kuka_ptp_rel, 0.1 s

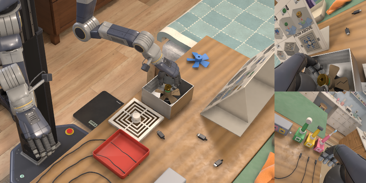R joints 33 23 7 124 13 -112 -14, 385 -356 304, 0 0 -100, 96 -29 0, 62, tips 14 8 125, 21 85 125, 4 86 125, -12 86 122, -28 88 109. L joints 17 1 -17 100 -16 -66 26, 467 265 88, 0 0 -100, -91 -40 0, 22, tips 15 -28 124, 24 -66 125, 6 -65 125, -10 -42 56, -22 -42 51. Torso joints 704. Base. Camera 1098 -906 1465, -38 57 -73, 82 58 2

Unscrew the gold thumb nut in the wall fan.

R: GRIP(62.3)
L: PTP_REL {A1 -2.49, A2 2.55, A3 -1.20, A4 -2.44, A5 -4.57, A6 -6.38, A7 12.45}
L: GRIP(7.0)
